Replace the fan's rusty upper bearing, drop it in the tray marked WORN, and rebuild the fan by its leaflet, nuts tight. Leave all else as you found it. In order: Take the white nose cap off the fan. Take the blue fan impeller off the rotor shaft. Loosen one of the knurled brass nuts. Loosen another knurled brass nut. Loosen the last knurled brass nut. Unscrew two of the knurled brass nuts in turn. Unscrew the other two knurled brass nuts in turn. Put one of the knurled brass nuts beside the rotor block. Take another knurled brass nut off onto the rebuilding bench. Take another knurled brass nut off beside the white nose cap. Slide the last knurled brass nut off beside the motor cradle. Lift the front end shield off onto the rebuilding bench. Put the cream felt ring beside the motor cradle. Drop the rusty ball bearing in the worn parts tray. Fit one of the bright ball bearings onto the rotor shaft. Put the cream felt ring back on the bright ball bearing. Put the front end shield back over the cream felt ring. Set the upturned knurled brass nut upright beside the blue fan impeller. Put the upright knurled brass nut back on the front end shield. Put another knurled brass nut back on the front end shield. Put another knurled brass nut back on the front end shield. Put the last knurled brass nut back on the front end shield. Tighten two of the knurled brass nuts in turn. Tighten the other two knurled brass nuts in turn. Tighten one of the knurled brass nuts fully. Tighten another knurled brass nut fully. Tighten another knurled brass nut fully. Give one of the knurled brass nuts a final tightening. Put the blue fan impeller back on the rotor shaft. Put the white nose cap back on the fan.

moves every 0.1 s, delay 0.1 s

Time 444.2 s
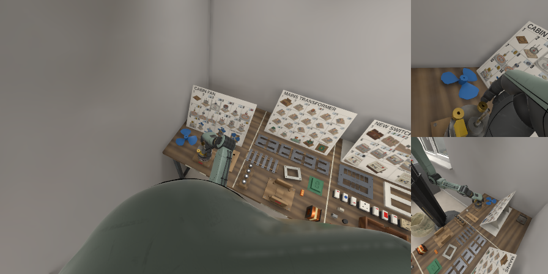C558 R498725370480598493467500594067t516498649i519615650m508552588r486549579e500663264 E483557

R500499501500485500500t504498500i500496500
R501500500499497500500t504498500i500493500m500500501
R500500499499510500500i500491500
R499500498500520500500t501501500i500503500
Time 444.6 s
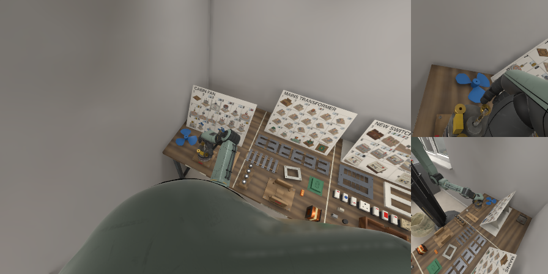C558 R498725370482598489447500585067t519495649i519611651m508552589r486549580e503661271 E483557

R500500498501525500500t500506501i500499500m500500499r500500499
R501500498500526500500t500511502i500494501m500500496r500500496
R500500498500526500500t500515502i500486501
R500500499501524500500t501510501i500490501m500500498r500500498
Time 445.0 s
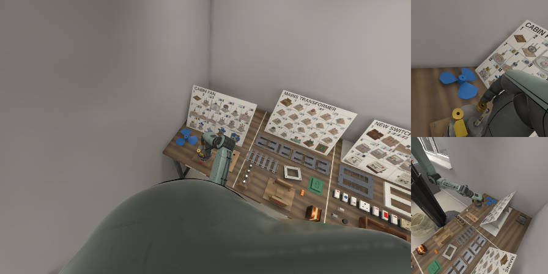C558 R498725370479598495479500598065t519498649i520611651m508552588r486549578e499664261 E483557

R499500499501515500500t501501500i500498500m500500502r500500502
R499500499500503499500t501496499i501505499m500500503r500500503
R500500501500489499500t500494499
R500500502500479500500i500504500
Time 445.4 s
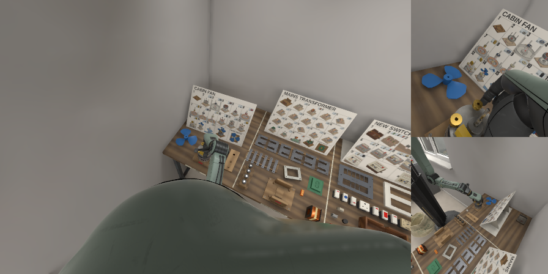C558 R498724370479598500501500600060t519502650i520609651m508552588r486549578e497665255 E483557

R501500502500475501500t500499500
R501500501500475500500
R500499501500475500500i500499500
R500499501500476500500t500499499i499501499m500500501r500500501
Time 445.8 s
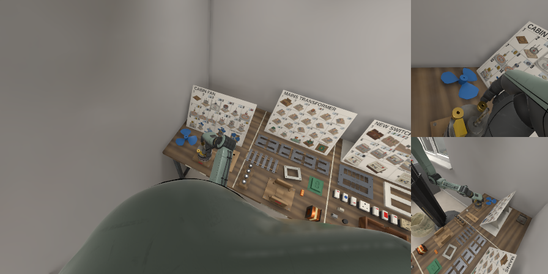C558 R498725370481598494467500594067t519497649i520614651m508552589r486549579e500663264 E483557

R501500501499485500500t500502499i499498499
R500500500499497501500t500506500i500494500
R500500499500511501500t500509500i500495500
R500500498500521500500t500505500i500495500
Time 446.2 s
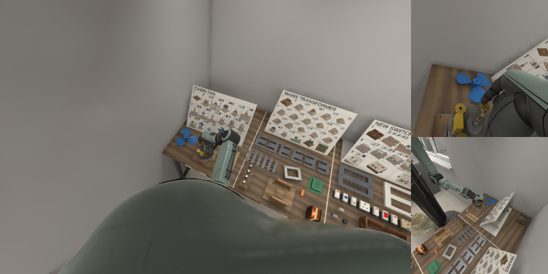C558 R498725370482598489447500585063t519500649i519611650m508552589r486549580e503661271 E483557

R499499498500525500500t501499500i500499500
R499500498500526500500t505503501i499493501m500500499r500500499
R499500498500526500500t507511501i500487501m500500496r500500496
R499500498500525500500t505512501i500489501m500500497r500500497
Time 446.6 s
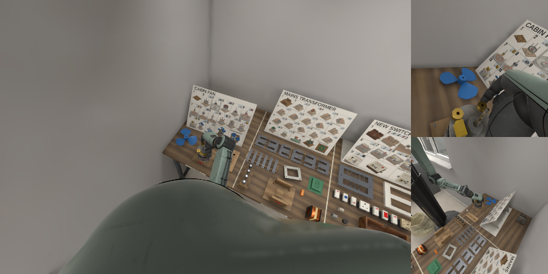C558 R498725370479598495478500598064t516499648i520612650m508552589r486549580e499664261 E483557

R499500499501515499500t499503500i500498500m500500501r500500501
R499500500501503499500t496496499i501504499
R500500501500490500500i501505499
R501500502500480500500t497495500i500504500
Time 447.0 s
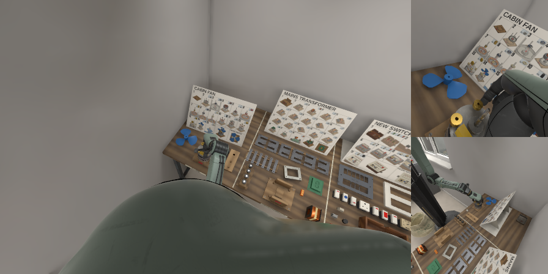C558 R498724370479598500500500600059t518503648i519609650m508552588r486549579e497665255 E483557

R501500502500476500500i500502500
R501500502500475500500t499496500i500504500
R501499501500474500500t500496500i500504500
R500499501499476500500t504502501i500495501
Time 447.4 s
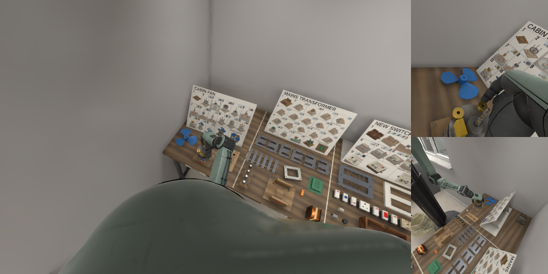C558 R498725370481598494467500594068t515497648i520614649m508552589r486549579e500663264 E483557

R500500501499485500500t504508501i500492501
R500500500500497501500t503512500i499489500
R500500498500511501500t501511500i499496500
R500500498500521500500t501503500i500501500
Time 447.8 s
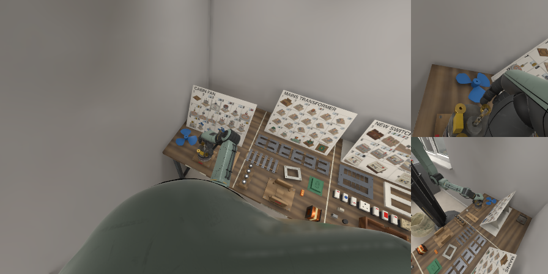C558 R498725370482598489447500585059t519502649i520609650m508552589r486549579e503661271 E483557

R500499498500525500500i500496501
R499500498500526500500t507506501i500489500m500500498r500500498
R498500499500527500500t508513501i500482500m500500496r500500496
R498500499500525500500t507513502i500485501m500500497r500500498
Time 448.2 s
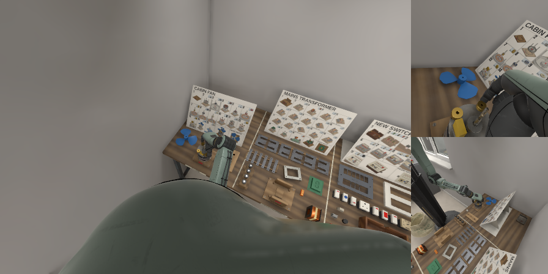C558 R498725370479598495478500598063t514501648i520612650m508552589r486549579e499664261 E483557

R498500499501515499500t500505501i501498501m500500501r500500501
R499500499501503499500t494498499i501506500m500500503r500500503
R500500500500490500500i501507500
R501501502500480500500t496496499
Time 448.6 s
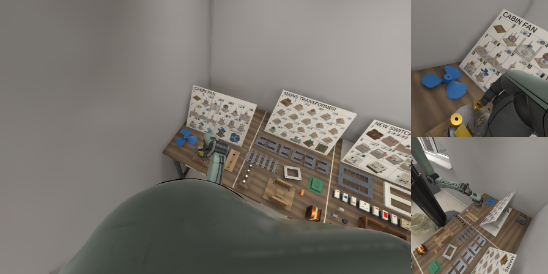C558 R498724370479598501501499600058t519503649i520609650m508552588r486549578e497665255 E483557

R501500503500475500500t498498500i500502500
R501499502500474500500t498497500i500503500
R500499502500474500500t498496500i500504500
R500500501499476500500t505503501i500498500m500500501
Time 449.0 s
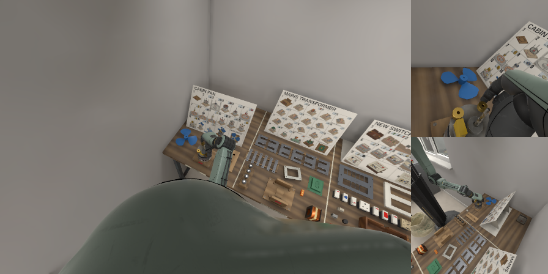C558 R498725370481598494467499594067t515498648i520615650m508552589r486549579e500663264 E483557

R500500501499485501500t505508501i499492500
R500500500499497501500t505513501i499489500
R500500499500511500500t502500500i499500500
R500499498500521500500t501504500i500496500m500500499r500500499
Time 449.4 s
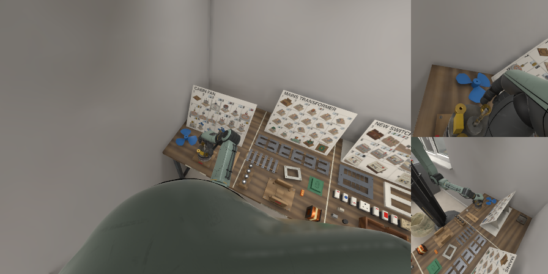C558 R498725370482598489447500585058t519503649i519609650m508552590r486549579e503661271 E483557

R499499497500525500500t503509501i501491501m500500496r500500496
R499500498500526500500t504517501i501483501
R499500499500526500500t506517501m500500496r500500496
R499500499501525500500t506513501i500488501
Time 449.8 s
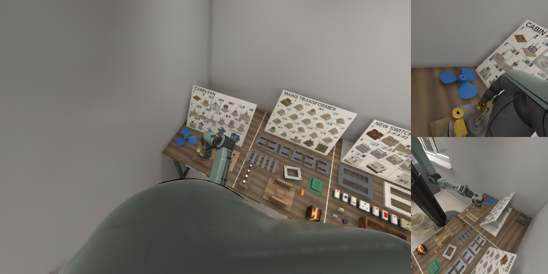C558 R498725370479598495478500598062t515501648i520611650m508553586r486549576e499664261 E483557

R498500499501516500500t502504500i501498500m500500501r500500501
Rt497499500i501505500m500500502r500500502
R498500501t496496499i501506499
Rt497496500i501505500
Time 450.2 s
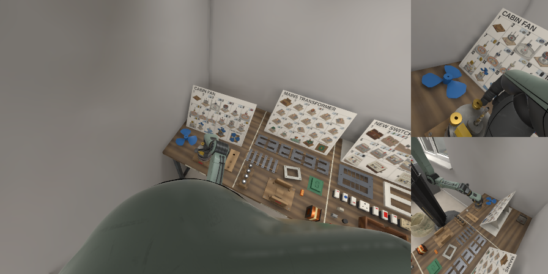C558 R498725370479598501502500600058t517503649i520609650m508552586r486549576e497665255 E483557

Rt499497500i500503500
Rt499496500i500504500
Rt502496500m500500501r500500502
Rt503497500m500500502
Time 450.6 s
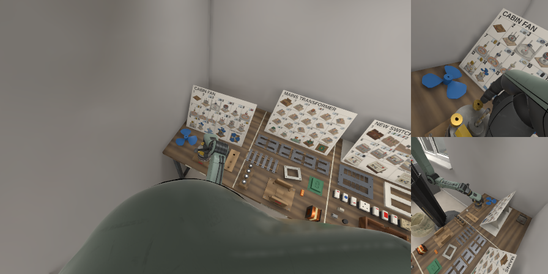C558 R498725370479598501502500600066t515498648i520615650m508553587r486549576e497665255 E483557

R500500501500495500500t504499500m500500502r500500502
R500500501500485500500m500500502r500500502
R501500502500478500500i499500500
R501500502500475500500t501500500
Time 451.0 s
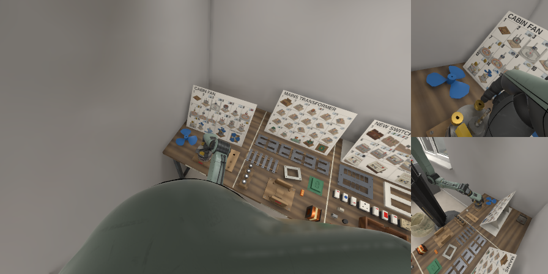C558 R498725370479598498491500600070t518496648i520616650m508552589r486549579e498665257 E483557

R500499502500475500500
R500499501500475500500
R500500501500480500500t500505500i500497500
Rt500508500i500493500
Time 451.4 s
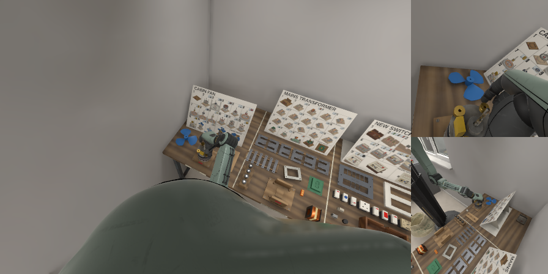C558 R498725370482598491455500589070t519496648i519616650m508552589r486549580e502662268 E483557

R501500500499504500500t500511500i500490500
R500499498499516500500t500506500i500491500
R499499498500523500500t501502500i501500500
R499500498501526500500t505506501i500496501m500500499r500500499
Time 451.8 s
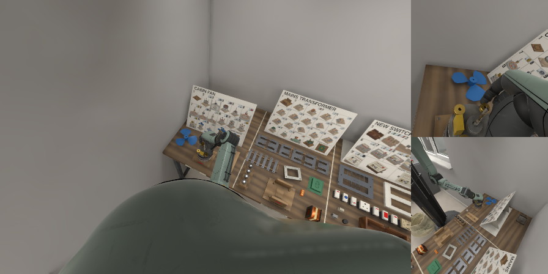C558 R498725370481598491457500590059t516503648i520610650m508552589r486549580e502662267 E483557

R499500498501527500500t508513502i499489501m500500496r500500496
R499500498500527500500t509520501i499483501
R499500499500521500500t503510501i500492501m500500499r500500499
Rt495497499i502503500m500500503r500500503
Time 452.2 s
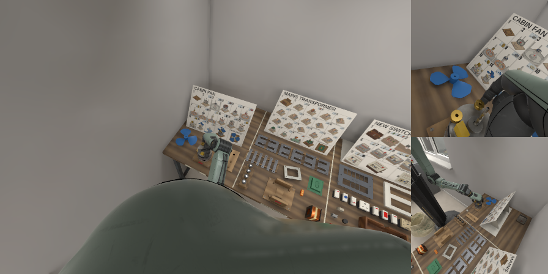C558 R498725370479598498494500600059t519503649i519610650m508553586r486549577e497665257 E483557

R499500501501496500500
R500500501500484500500t494493499i502505500
R501500502500477500500i500503499
R501500502500475500500t498497500i500502500
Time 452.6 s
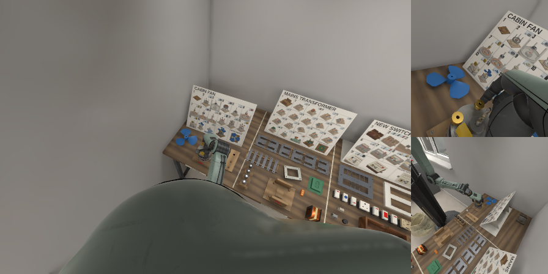C558 R498725370479598499492500600064t516500648i521613650m508552589r486549579e498665257 E483557

R501499502500474500500t499495500i500505500
R500499502500474500500t501495500i499504500
R500500501500480500500t505507501i499493500
Rt505513501i499488500
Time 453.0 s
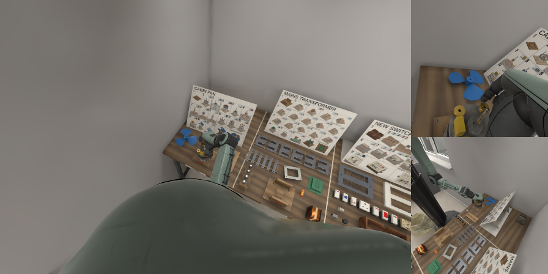C558 R498725370482598491455499589072t514494648i521618650m508553589r486549579e502662268 E483557

R501500500499504500500t503514501i499488500
R500499499499516500500t502503500i500498500
R499499498500523500500t502505501i500494501m500500498r500500498
R499500498500526500500t506511501i500488501m500500496r500500496
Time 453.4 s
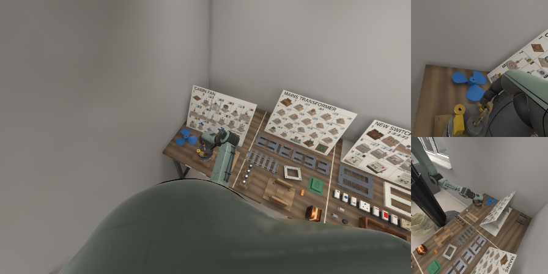C558 R498725370482598491457500590058t516504648i520609650m508553589r486549579e502662268 E483557

R499500498500527500500t507516501i499484501
R499500498501527500500t508518501m500500496r500500497
R498500499501521500500t504509501i500493501m500500499r500500499
R497500500t497499500i502504500m500500502r500500502
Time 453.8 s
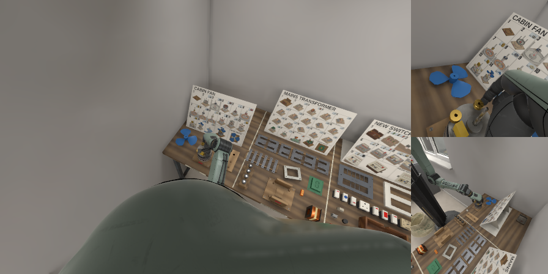C558 R498725370479598499494500600059t517502648i519607650m508553585r486549576e497665257 E483557

R498500501500496500500t494495499
R500500502500484500500i502506499
R501500502500477500500t498497500
R501500501500475500500t499498500i501502500
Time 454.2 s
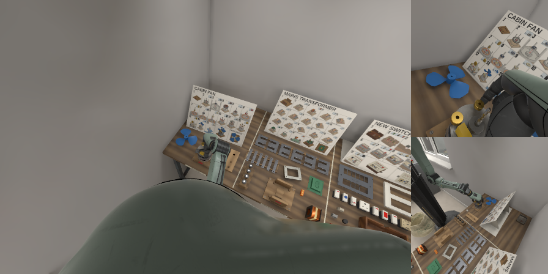C558 R498725370479598498492500600064t515500648i520612650m508553587r486549577e498665257 E483557

R501499502500474500500t499496500i501504500
R500499502500474500500i500505501
R500500501500480501500t505504500i499494500m500500503r500500502
Rt505510501i498488500
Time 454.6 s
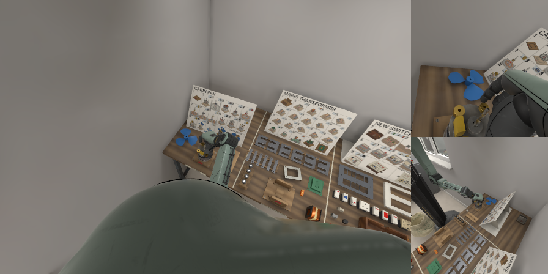C558 R498725370482598491454500589071t514495648i521617650m508553587r486549577e502662268 E483557

R500500500499504500500t505513500i499490499
R499499499499516500500t501505500i499498499
R500499498500523500500t501501500
R500499498501526500500t505505501i499493501m500500499r500500499
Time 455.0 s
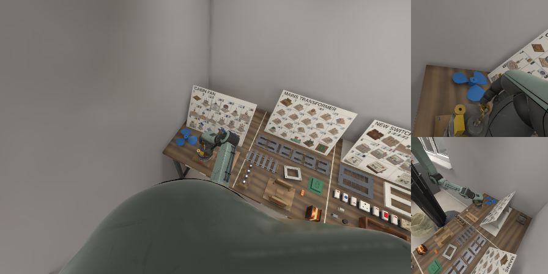C558 R498725370481598491457500590059t516503648i520609650m508553590r486549579e502662268 E483557

R499500498500527500500t508511502i500486501m500499496r500500496
R498500498500527500500t508518502i500481501
R498500499501521500500t503510501i500491501m500500499r500500499
R499500499501510499500t495498499i500503500m500501503r500500503
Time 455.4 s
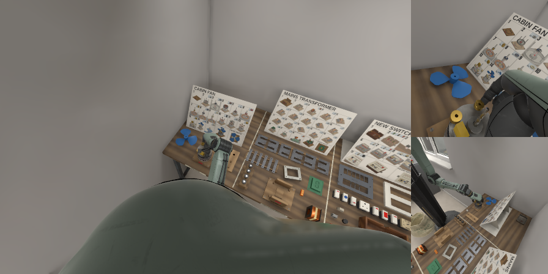C558 R498725370479598498494500600059t519502649i519608650m508552587r486549576e497665257 E483557

R499500500500497499500i501506499
R500500501500484500500t494494499i501506499
R502500502500477500500t497496499
R502500502500474500500i501502500
